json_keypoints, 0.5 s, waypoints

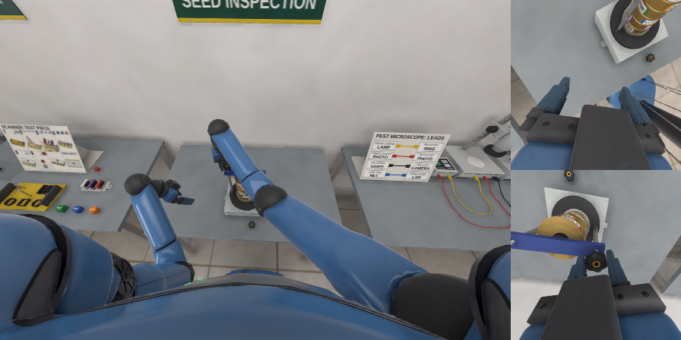R 571 165 1085, 0 0 -100, -33 94 0, 39. L 440 347 1035, 33 -26 -91, -61 -79 1, 94. Base. Camera 103 5 1719, 58 4 -81, 6 -100 0
{"right": {"points": [570.4, 165.1, 1204.7, 580.6, 137.6, 1084.7, 561.2, 193.3, 1084.8]}, "left": {"points": [401.0, 378.2, 1143.9, 405.6, 302.0, 1035.2, 475.2, 392.3, 1034.7]}, "base": [0.0, 0.0, 0.000]}

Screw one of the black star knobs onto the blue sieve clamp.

{"right": {"points": [571.0, 165.5, 1198.5, 579.6, 142.6, 1078.5, 563.4, 189.2, 1078.5]}, "left": {"points": [401.0, 378.1, 1143.9, 405.6, 301.9, 1035.2, 475.2, 392.2, 1034.6]}, "base": [-0.1, 0.0, 0.000]}
